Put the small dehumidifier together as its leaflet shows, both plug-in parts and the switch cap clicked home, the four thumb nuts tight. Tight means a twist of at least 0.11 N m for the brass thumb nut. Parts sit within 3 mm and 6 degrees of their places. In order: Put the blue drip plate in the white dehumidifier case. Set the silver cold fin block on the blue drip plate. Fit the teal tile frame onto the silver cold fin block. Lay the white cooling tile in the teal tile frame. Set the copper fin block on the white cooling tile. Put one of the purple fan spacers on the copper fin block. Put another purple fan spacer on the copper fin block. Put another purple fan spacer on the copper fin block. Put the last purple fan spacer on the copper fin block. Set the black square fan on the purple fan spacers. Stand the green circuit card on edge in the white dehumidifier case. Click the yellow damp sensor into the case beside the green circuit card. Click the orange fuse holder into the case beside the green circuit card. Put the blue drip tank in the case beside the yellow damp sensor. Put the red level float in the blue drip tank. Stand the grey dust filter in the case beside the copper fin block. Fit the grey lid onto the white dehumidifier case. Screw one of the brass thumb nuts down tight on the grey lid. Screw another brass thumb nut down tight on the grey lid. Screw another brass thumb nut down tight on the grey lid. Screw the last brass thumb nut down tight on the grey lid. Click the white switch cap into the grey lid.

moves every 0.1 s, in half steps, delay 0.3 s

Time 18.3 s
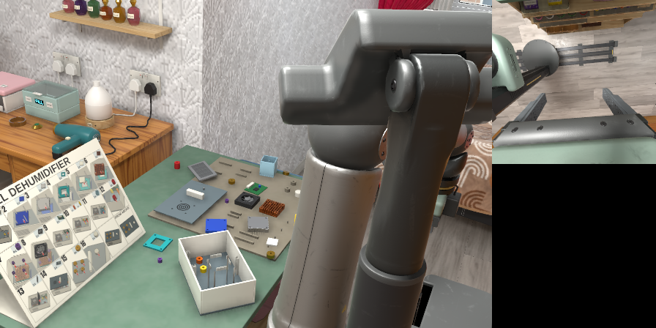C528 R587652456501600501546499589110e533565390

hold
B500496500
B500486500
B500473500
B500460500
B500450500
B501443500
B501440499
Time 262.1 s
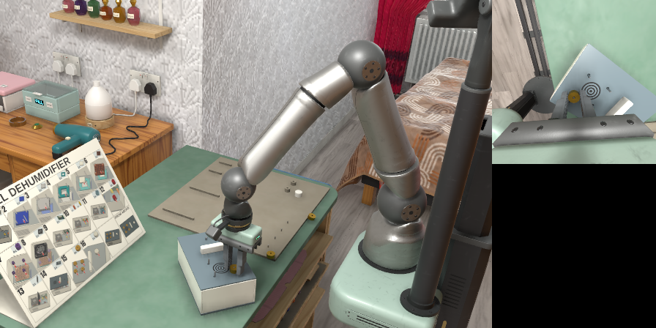C528 R501709502498600500418499557022e562588524

R500500502500602500500
R500500502500602500500e508502475
R500500502500602500500
R500500502500602500500
R499498504500600498500
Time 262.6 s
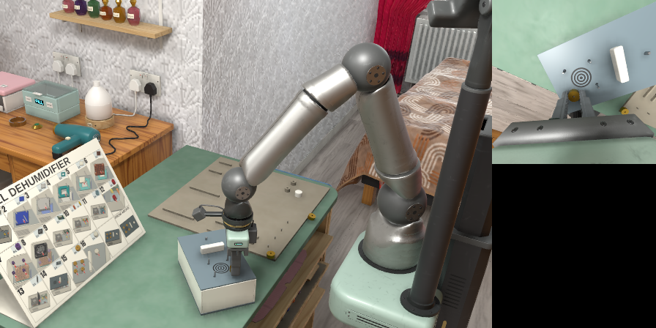C528 R501709502500600501502499600021e563588519

R499498504500602498500
R499500504502602500500
R499500504502602500500
R501500504500602500500
R501500504500602500500
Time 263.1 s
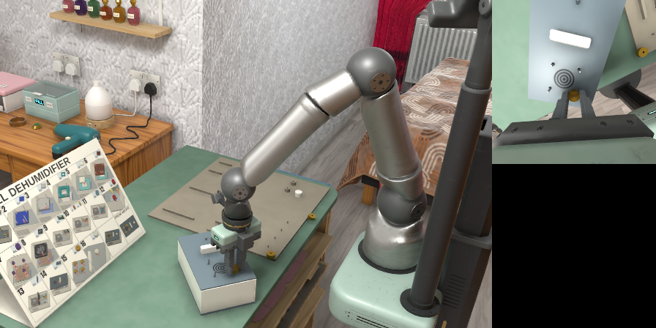C528 R501709503501600500584499554021e565588513

R501500504502602498500
R503500505502602498500
R503500505500602498500e509506469
R503500505500602498500
R502500502502602498500
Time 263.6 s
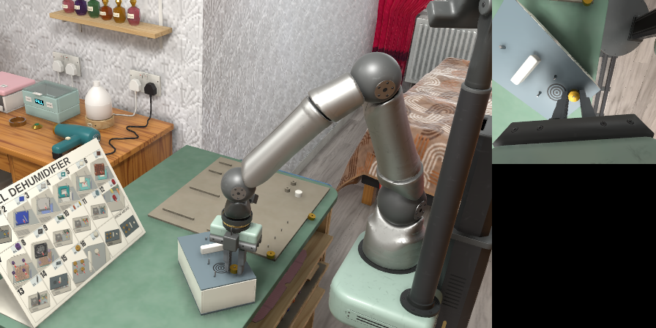C528 R501709503501600499592499460021e566589507

R504500503502602498500
R504500503500594500500e513514455
R504498503500558500500
R504498501502520498500
hold
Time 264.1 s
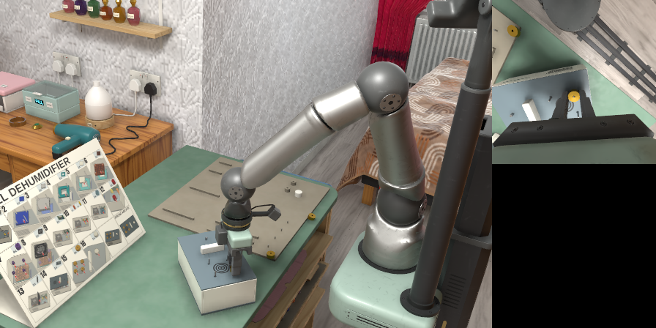C528 R502709503500600498518498402021e568591499

hold
R504498501500498498514
R504498501500498498508
hold
hold
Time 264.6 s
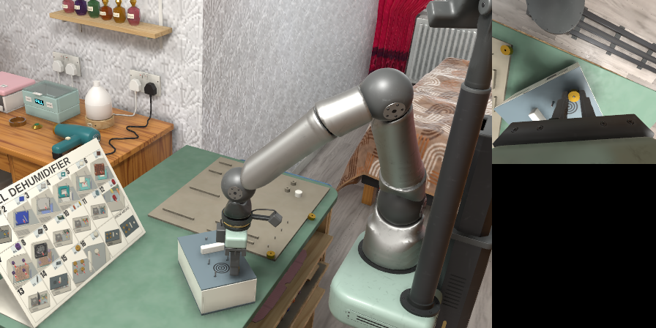C528 R502709503499600499501499400021e570593494

R500502500500492500500e501502494
R500502500500456500500e501502496
R500500500500416500500
R500500500500400500500
R500500502500396500500
